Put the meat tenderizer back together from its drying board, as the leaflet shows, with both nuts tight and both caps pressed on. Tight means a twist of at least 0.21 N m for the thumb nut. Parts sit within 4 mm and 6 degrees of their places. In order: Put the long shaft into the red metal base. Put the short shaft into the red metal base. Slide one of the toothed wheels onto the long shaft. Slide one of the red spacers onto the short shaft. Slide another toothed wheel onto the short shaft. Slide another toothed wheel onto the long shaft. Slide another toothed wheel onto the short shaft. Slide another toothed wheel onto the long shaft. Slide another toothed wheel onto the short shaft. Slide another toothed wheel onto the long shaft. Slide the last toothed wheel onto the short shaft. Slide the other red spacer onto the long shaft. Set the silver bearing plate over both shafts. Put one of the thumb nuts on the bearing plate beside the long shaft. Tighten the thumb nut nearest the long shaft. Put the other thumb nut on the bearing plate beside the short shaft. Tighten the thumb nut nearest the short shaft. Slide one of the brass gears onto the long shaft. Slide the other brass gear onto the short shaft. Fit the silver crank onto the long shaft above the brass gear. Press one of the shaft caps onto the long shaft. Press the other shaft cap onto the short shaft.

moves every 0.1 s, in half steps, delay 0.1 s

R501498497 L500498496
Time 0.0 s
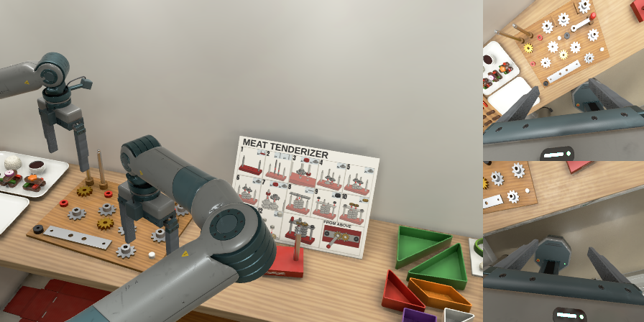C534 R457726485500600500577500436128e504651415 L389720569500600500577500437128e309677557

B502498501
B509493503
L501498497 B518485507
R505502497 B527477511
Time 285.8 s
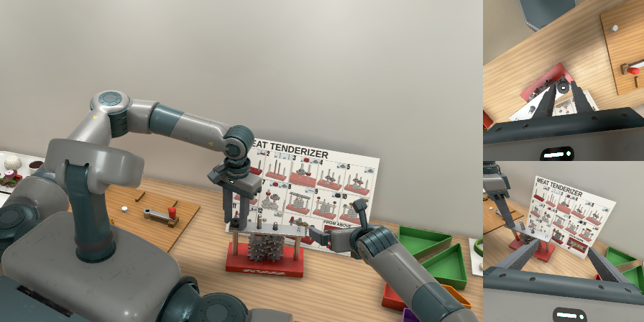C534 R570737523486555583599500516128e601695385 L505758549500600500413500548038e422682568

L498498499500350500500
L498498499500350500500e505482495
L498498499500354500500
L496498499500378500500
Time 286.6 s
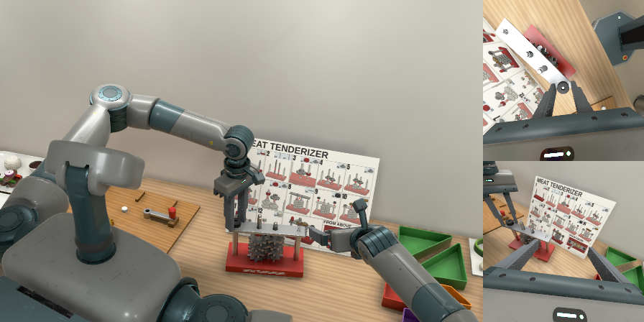C534 R570737523486555583599500516128e601695385 L505758549500600499436500423038e422677567

hold
L498498499
hold
L498498499500500500462
hold
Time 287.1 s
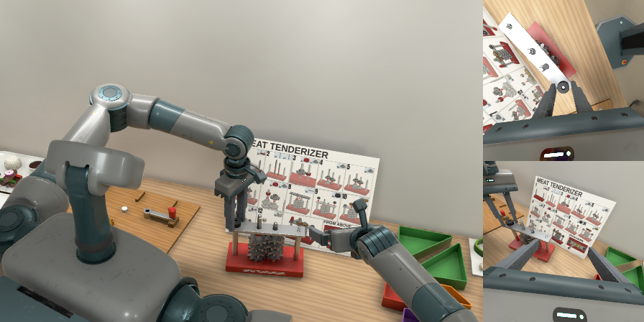C534 R570737523486555583599500516128e601695385 L505758550500600499439500421038e422677567

hold
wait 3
L498498499500508500500
L496498499500516500500
L496498499500528500500
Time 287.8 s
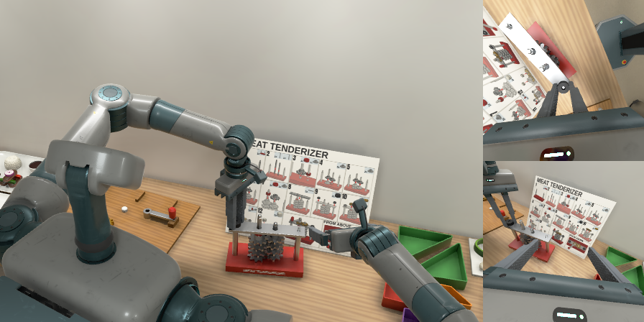C534 R570737523486555583599500516128e601695385 L505758550500600499439500421027e422677567

L496498499500536500500
L496498499500542500500
L496498499500544500500
L496498499500540500500
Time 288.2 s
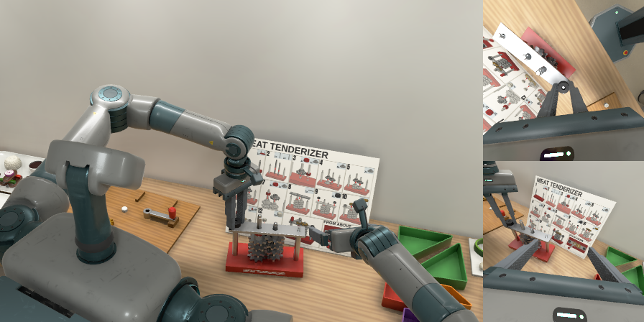C534 R570737523486555583599500516128e601695385 L505758550500600500426500432027e422678567

L496498501500532500500
L496498501500520500500
hold
hold
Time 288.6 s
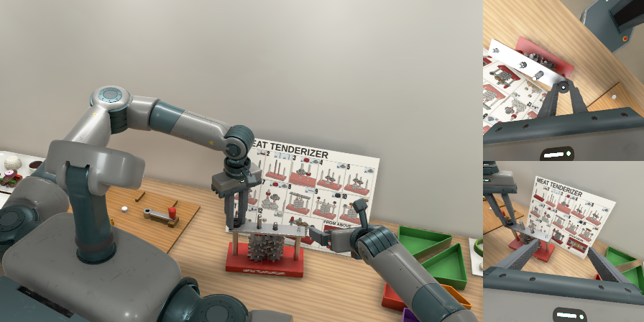C534 R570737523486555583599500516128e601695385 L505758550500600499415500448027e422679568

hold
hold
L496498501500516500500
L496500501500536500500
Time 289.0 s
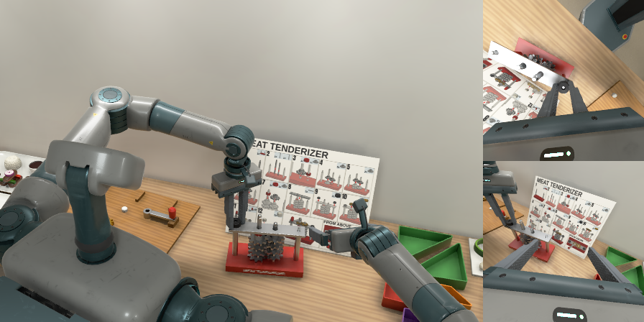C534 R570737523486555583599500516128e601695385 L505758550500600499414500449027e422679568

L496500499500576500500
L496498499500610500500
L496498499500636500500e501514502
L496498499500648500500
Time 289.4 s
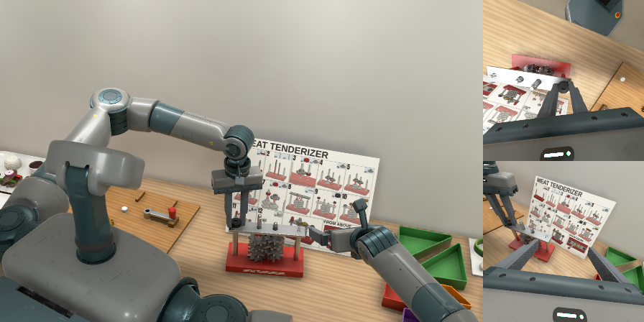C534 R570737523486555583599500516128e601695385 L505758550500600500401500488027e422680568

L496498499500652500500
L494498500500654500500
L494498500500656500500
L494498500500650500500
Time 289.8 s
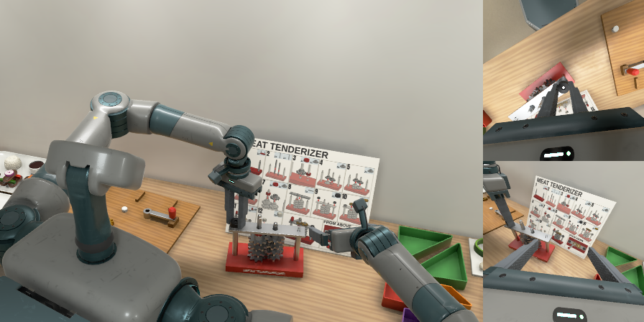C534 R570737523486555583599500516128e601695385 L505758549500600500423500564027e422683568

L494500500500624500500e502510501
L494500500500592500500
L496500499500554500500
hold
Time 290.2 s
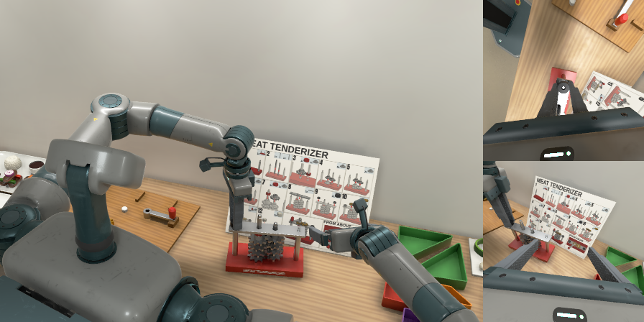C534 R570737523486555583599500516128e601695385 L505758549500600500478500598027e422684569

hold
hold
hold
hold
L494500500500514500500
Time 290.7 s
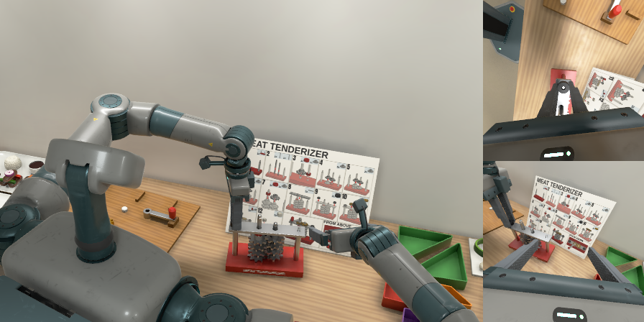C534 R570737523486555583599500516128e601695385 L505758549500600500485500599027e422685569

L494500500500536500500
L494502500500574500500
L494502500500610500500
L494502500500636500500
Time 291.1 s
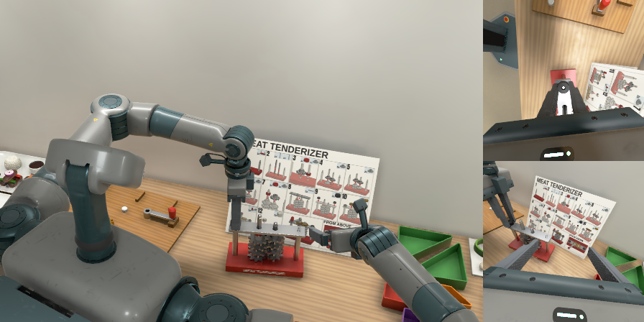C534 R570737523486555583599500516128e601695385 L505758548500600500508500600027e422685569

L494502500500648500500
L494502500500652500500
L494502500500654500500
L494502500500656500500
